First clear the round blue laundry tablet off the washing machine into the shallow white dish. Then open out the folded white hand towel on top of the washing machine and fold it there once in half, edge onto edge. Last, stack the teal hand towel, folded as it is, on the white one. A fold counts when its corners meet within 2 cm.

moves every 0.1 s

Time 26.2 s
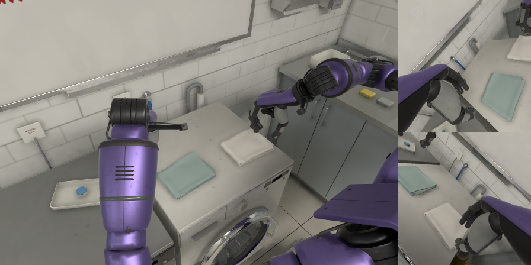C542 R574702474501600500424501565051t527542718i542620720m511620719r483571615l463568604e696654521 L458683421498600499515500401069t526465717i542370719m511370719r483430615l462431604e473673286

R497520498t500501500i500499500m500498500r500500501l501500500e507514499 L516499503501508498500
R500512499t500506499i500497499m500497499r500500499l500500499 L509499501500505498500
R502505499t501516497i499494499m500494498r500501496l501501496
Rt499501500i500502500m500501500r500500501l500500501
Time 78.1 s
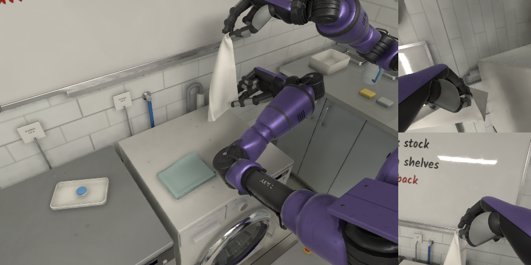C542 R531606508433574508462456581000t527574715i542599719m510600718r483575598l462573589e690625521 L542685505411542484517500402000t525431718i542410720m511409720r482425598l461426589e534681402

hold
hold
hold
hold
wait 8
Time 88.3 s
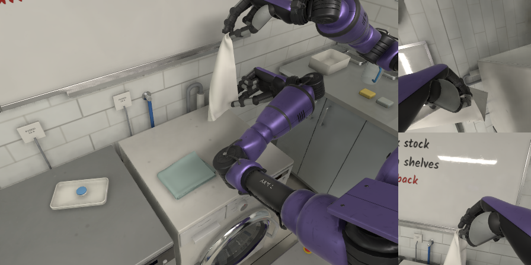C542 R531606508433574508462456581000t527574715i542599719m510600718r483575598l462573589e690625521 L542685505411542484517500402000t525431718i542410719m511409720r482425598l461426589e534681402

hold
hold
hold
hold
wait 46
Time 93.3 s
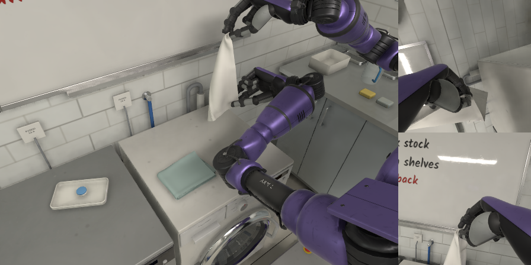C542 R531606508433574508462456581000t527574715i542599719m510600718r483575598l462573589e690625521 L542685505411542484517500402000t525431718i542410719m511409720r482425598l461426589e534681402

hold
hold
hold
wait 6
R501499499 L500498496500501499500
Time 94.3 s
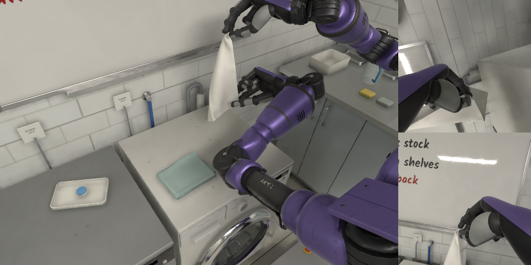C542 R531606508433574508462456581000t527574715i542599719m510600718r483575598l462573589e690625521 L542685505411542484517500401000t525431718i542410719m511409720r482425598l461426589e534681402

R501499500501499500500 L499497494501502498500
R501499501 L498496491501503497500
R502498502501498500500 L497495489500503497500
R502498504501498500500 L496494487500503496500
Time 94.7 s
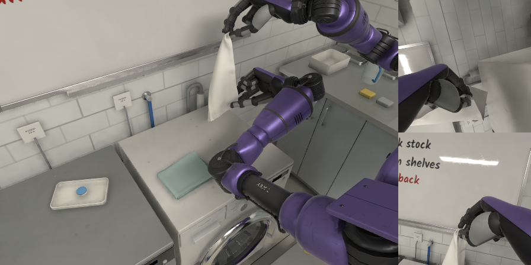C542 R532606509433574508460455580000t527574715i542599719m510599718r483575598l462573589e691626522 L541683501412546490512500401000t525431718i542410719m511409720r482425598l461426589e529683399

R502498505501498500500 L496494486501504495500
R502499505501497500500 L496493484501504495500
R502499505502496500500 L495491481500504494500e483505485
R502499506502496500500 L495491480500505493500
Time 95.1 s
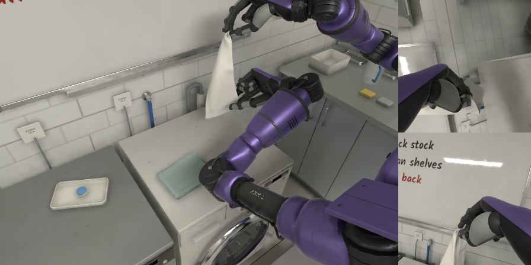C542 R532606512434574507455453576000t527574715i542599719m510599718r483575598l462573589e695626523 L539681495416554499502501400000t525430718i542410719m511409720r482425598l461426589e522685392

R502499507502496500500 L493490478500506492500
R502501507503496500500 L492489476500506492500
R502501507503496500500i497484494e509506503 L491487476501507491500
R502502506503495500500 L492487475501507491500
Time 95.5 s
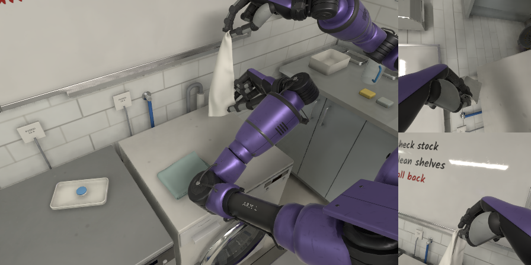C542 R532607515434575505450451571000t528574715i542599719m510599718r483575598l462573589e699627524 L537677486425565511489504401000t525430718i542410720m511409720r482425598l461426589e513690381

R501503506503494499500 L491486474500507491500
R500503506503494499500 L491484475500507490500e484506475
R500504505502495500500t502526489 L492484476500507490500
R500504504502495500500 L493485477501507491500
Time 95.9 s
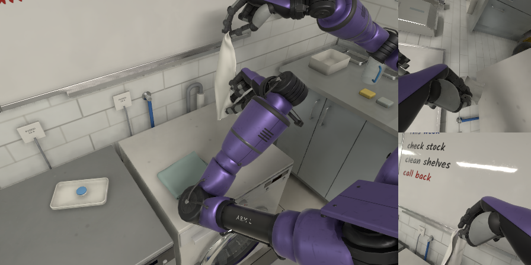C542 R532609518436577503443450565000t528574715i542599719m510599718r483575598l462573589e703627525 L535672477436574521477508403000t525430718i543410720m511409720r482425598l461426589e505693370

R499506503503495500500 L493487478501507491500
R498506503503495500500 L493487479500507491500
R498506501503495500500 L494487481500506491500
L497491488500503495500
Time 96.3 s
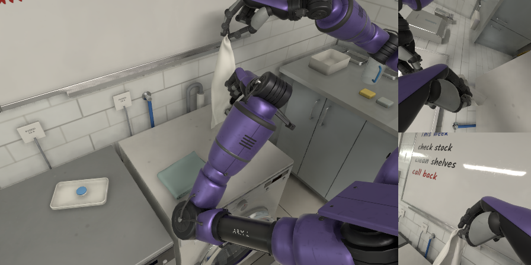C542 R531613519437578501437448557000t528574715i542599719m510599718r483575598l462573589e706629526 L533667468451581531465514407000t525430718i543410720m511409720r482425598l461426589e501697360

R501500499500499501500
hold
hold
hold
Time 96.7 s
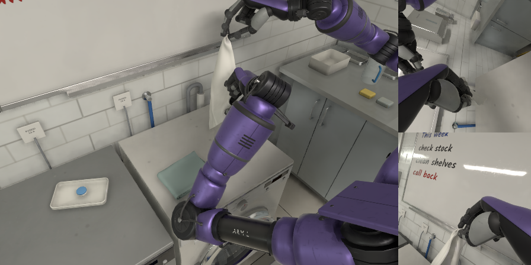C542 R531613520436577501437447557000t528574715i542599719m510599718r483575598l462573589e706630526 L533667468451582530466514407000t525430718i543410720m511409720r482425598l461426589e501697360

hold
hold
hold
hold
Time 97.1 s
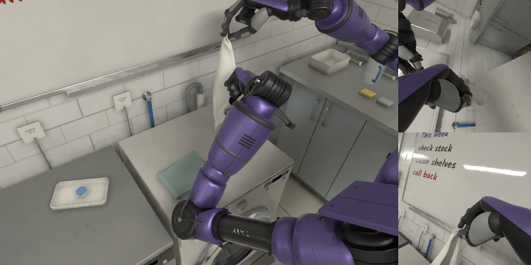C542 R531613519436577501437447557000t528574715i542599719m510599718r483575598l462573589e706630526 L533667468450582530466514407000t525430718i543410720m511409720r482425598l461426589e501696360

hold
hold
hold
hold
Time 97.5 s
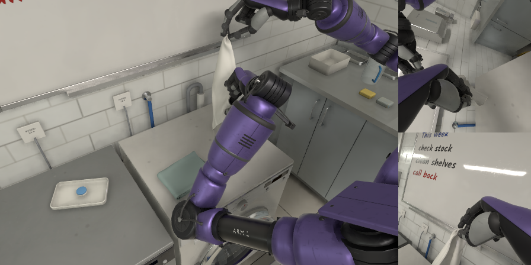C542 R531613519436577501437447557000t528574715i542599719m510599718r483575598l462573589e706630526 L533667468450582530466514407000t525430718i543410720m511409720r482425598l461426589e501696360

hold
hold
hold
hold
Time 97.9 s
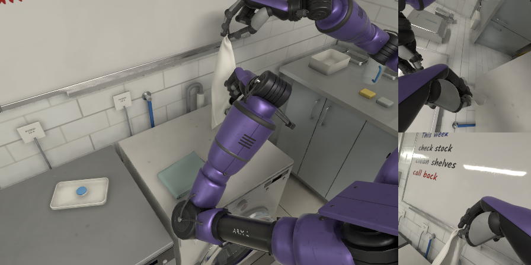C542 R531613519436577501437447557000t528574715i542599719m510599718r483575598l462573589e706630526 L533667468450582530466514407000t525430718i543410720m511409720r482425598l461426589e501696360

hold
hold
hold
hold
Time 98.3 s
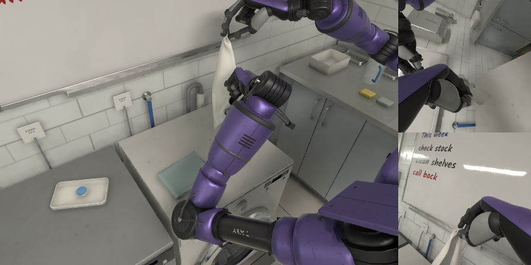C542 R531613519436577501437447557000t528574715i542599719m510599718r483575598l462573589e706630526 L533667468450582530466514407000t525430718i543410720m511409720r482425598l461426589e501696360

hold
hold
hold
hold
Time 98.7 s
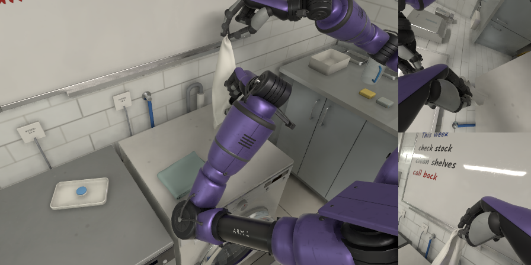C542 R531613519436577501437447557000t528574715i542599719m510599718r483575598l462573589e706630526 L533667468450582530466514407000t525430718i543410720m511409720r482425598l461426589e501696360

hold
hold
hold
hold
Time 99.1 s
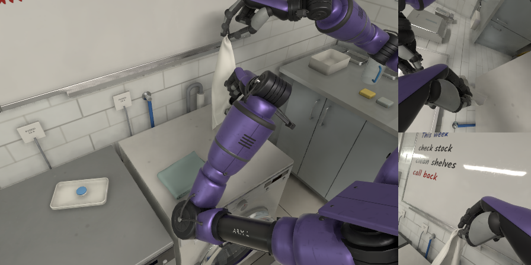C542 R531613519436577501437447557000t528574715i542599719m510599718r483575598l462573589e706630526 L533667468450582530466514407000t525430718i543410720m511409720r482425598l461426589e501696360

hold
hold
hold
hold
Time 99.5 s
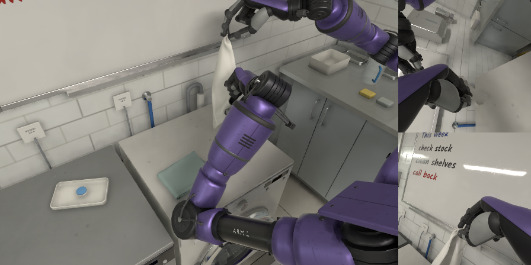C542 R531613519436577501437447557000t528574715i542599719m510599718r483575598l462573589e706630526 L533667468450582530466514407000t525430718i543410720m511409720r482425598l461426589e501696360

hold
hold
hold
hold
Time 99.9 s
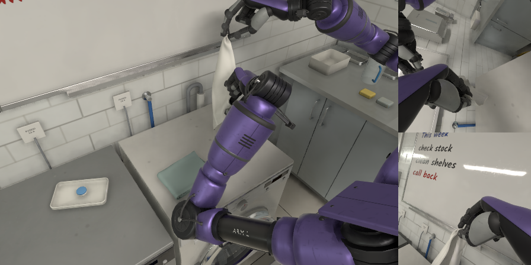C542 R531613519436577501437447557000t528574715i542599719m510599718r483575598l462573589e706630526 L533667468450582530466514407000t525430718i543410720m511409720r482425598l461426589e501696360

hold
hold
hold
hold
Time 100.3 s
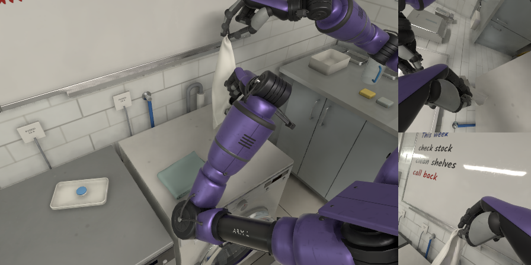C542 R531613519436577501437447557000t528574715i542599719m510599718r483575598l462573589e706630526 L533667468450582530466514407000t525430718i543410720m511409720r482425598l461426589e501696360

hold
hold
hold
hold
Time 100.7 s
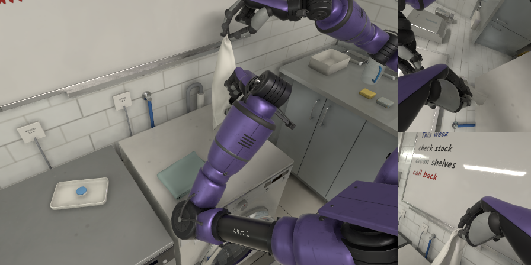C542 R531613519436577501437447557000t528574715i542599719m510599718r483575598l462573589e706630526 L533667468450582530466514407000t525430718i543410720m511409720r482425598l461426589e501696360

hold
hold
hold
R499502499502498499500 L499494491500504496500
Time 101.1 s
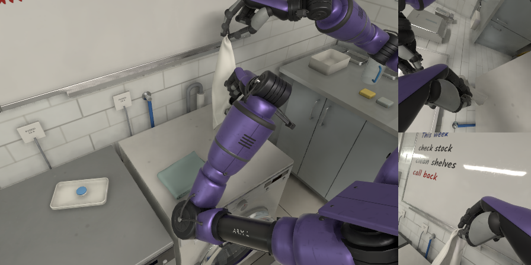C542 R531613519436577501437447556000t528574715i542599719m510599718r483575598l462573589e706630526 L533667467451582530466514407000t525430718i543410720m511409720r482425598l461426589e501696360

R496506499503495499500 L498489484501507492500
R494508499503494499500 L496487481502508491500
R494509498503494499500 L497489482501508491500
R495508499503494500500 L498489483501508491500
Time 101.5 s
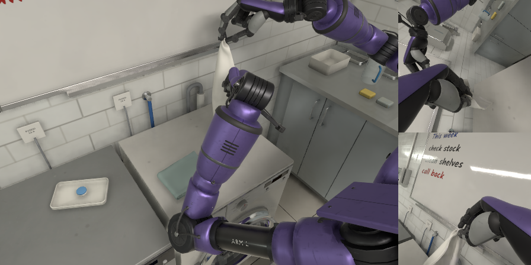C542 R528617519438579500431446549000t529574715i542599719m510598718r483575598l462573589e706630526 L532663461465586537457520412000t525430718i543410720m511409720r482425598l461426589e498699353

R494509498503495500500 L499489484501507492500
R492509496503495500500 L499490484500506492500
R491509496503494499500 L500491485500506492500
R492510496503495499500 L501492486500506493500
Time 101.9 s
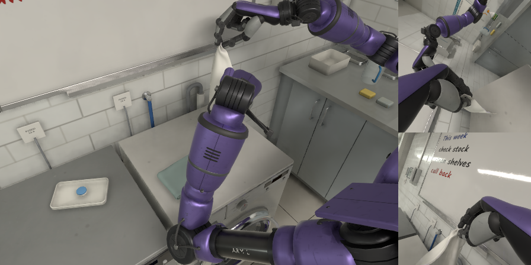C542 R525621519440580498426446540000t529574715i542599719m510598718r483575598l462573589e705631526 L533659455480588542450528418000t525430718i543410720m511409720r482425598l461426589e498702347

R491510495503495500500 L502491487500506493500
R490512494503495500500 L503491487500506493500
R489512495503495500500e488506497 L503492488500506493500
R488513494503495500500 L504493489499506493500
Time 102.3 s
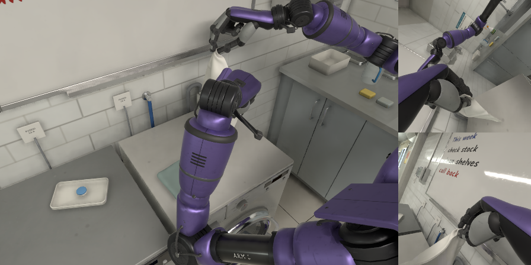C542 R519627517442581497422445529000t529574715i542599719m510598718r483575598l462573589e702632525 L535655449495589546444536425000t525430718i543410720m511408720r482425598l461426589e498705344

R487512493503494500500 L506492489499506494500
R487513492503494500500 L507492490500505494500
R487513491503495500500 L507492491500505494500e508506504
R486513490502496500500 L507492492500505495500
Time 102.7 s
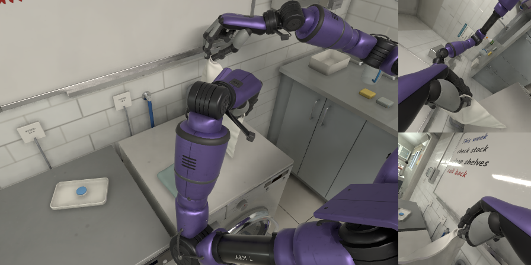C542 R513633513444583495418446519000t530574715i542599719m510598718r483575598l462573589e697633524 L539652445507588546442541430000t525430718i543410720m511408720r482425598l461426589e500706344

R487514490502496500500 L508492493500504496500
R488514491503496500500 L508493494500503496500
R489512491503496500500 L507493496500503497500
R490511491502496500500 L506494496500503497500
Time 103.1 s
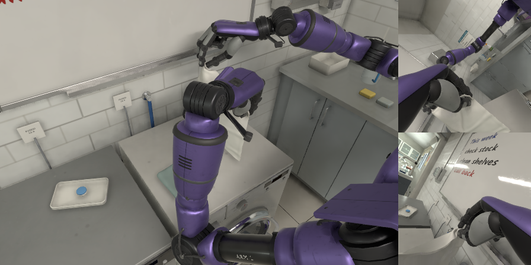C542 R508640510446584495416446511000t530574715i542599719m510597718r483575598l462573589e692634522 L542649444514587546440545434000t525430718i543410720m511408720r482425598l461426589e501707345

R491510490502497500500 L505494496500502498500
R492509492502498500500 L505495497500502498500
R493507493501498500500 L505495498500502498500
R494506494501498500500 L505495498
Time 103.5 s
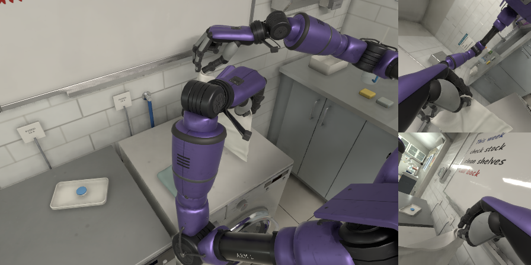C542 R504644507447584494416447507000t530574715i542599719m510597718r483575598l462573589e688635520 L544648443518587546440547435000t525430718i543410720m511408720r482425598l461426589e502707347

R495506495501498500500e489504496 L504496498
R497504495 L504497497
R499502496501499501500 L503497498500501499500
R500499497
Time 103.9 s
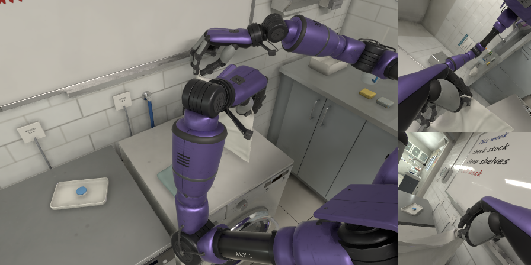C542 R502646506446584494416447504000t530574715i542599719m510597718r483575598l462573589e687636520 L545647442519587546440547436000t525430718i543410720m511408720r482425598l461426589e501706348

hold
hold
hold
hold
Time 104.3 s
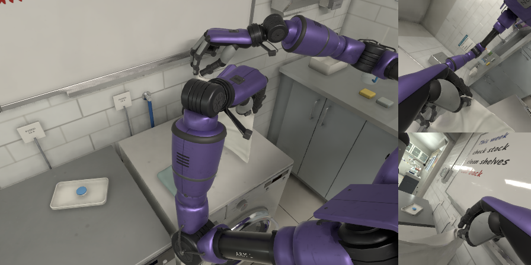C542 R502646506446584494416446504000t530574715i542599719m510597718r483575598l462573589e687636520 L545647442519587546440547436000t525430718i543410720m511408720r482425598l461426589e501706348

hold
hold
hold
hold
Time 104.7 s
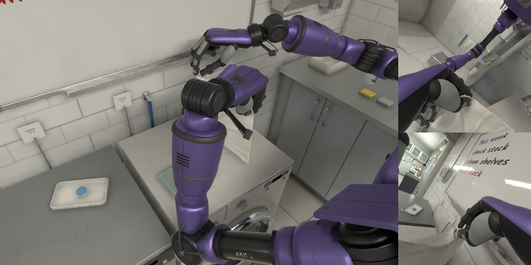C542 R502646506446584494416446504000t530574715i542599719m510597718r483575598l462573589e687636520 L545647442519587546440547436000t525430718i543410720m511408720r482425598l461426589e501706348

hold
hold
hold
hold
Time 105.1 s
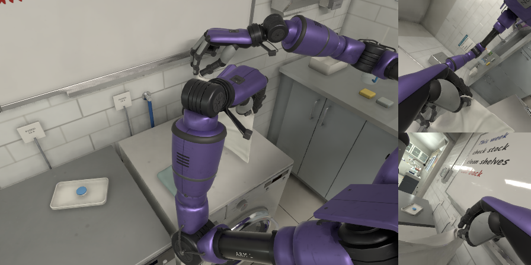C542 R502646506446584494416446504000t530574715i542599719m510597718r483575598l462573589e687636520 L545647442519587546440547436000t525430718i543410720m511408720r482425598l461426589e501706348

hold
hold
hold
hold
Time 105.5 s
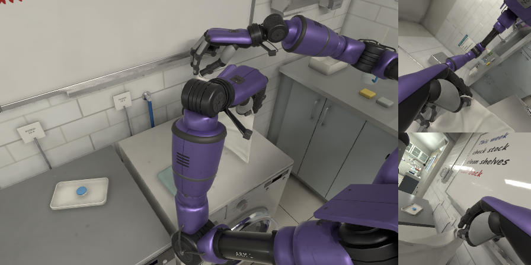C542 R502646506446584494416446504000t530574715i542599719m510597718r483575598l462573589e687636520 L545647442519587546440547436000t525430718i543410720m511408720r482425598l461426589e501706348

hold
hold
hold
hold
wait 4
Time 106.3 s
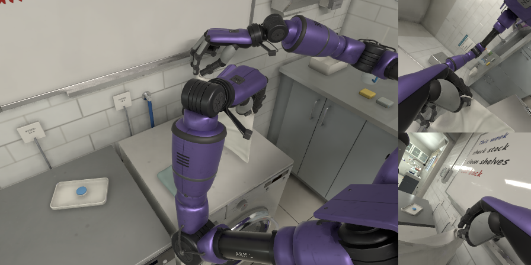C542 R502646506446584494416446504000t530574715i542599719m510597718r483575598l462573589e687636520 L545647442519587546440547436000t525430718i543410720m511408720r482425598l461426589e501706348

hold
hold
hold
hold
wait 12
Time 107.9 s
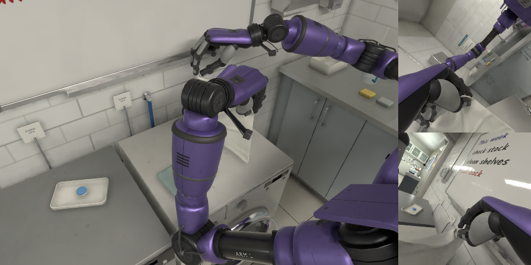C542 R502646506446584494416446504000t530574715i542599719m510597718r483575598l462573589e687636520 L545647442519587546440547436000t525430718i543410720m511409720r482425598l461426589e501706348

hold
hold
hold
hold
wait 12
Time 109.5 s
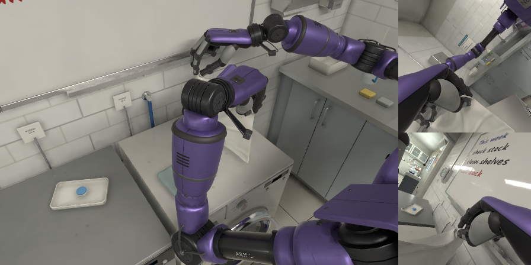C542 R502646506446584494416446504000t530574715i542599719m510597718r483575598l462573589e687636520 L545647442519587546440547436000t525430718i543410720m511409720r482425598l461426589e501706348

hold
hold
hold
hold
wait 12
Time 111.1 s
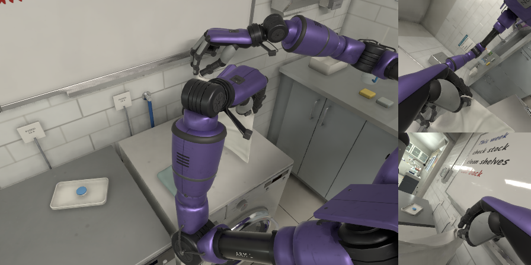C542 R502646506446584494416446504000t530574715i542599719m510597718r483575598l462573589e687636520 L545647442519587546440547436000t525430718i543410720m511409720r482425598l461426589e501706348

hold
hold
hold
hold
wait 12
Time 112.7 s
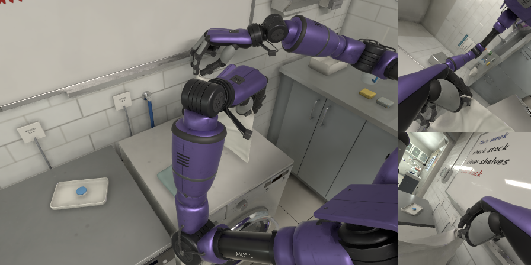C542 R502646506446584494416446504000t530574715i542599719m510597718r483575598l462573589e687636520 L545647442519587546440547436000t525430718i543410720m511409720r482425598l461426589e501706348

hold
hold
hold
hold
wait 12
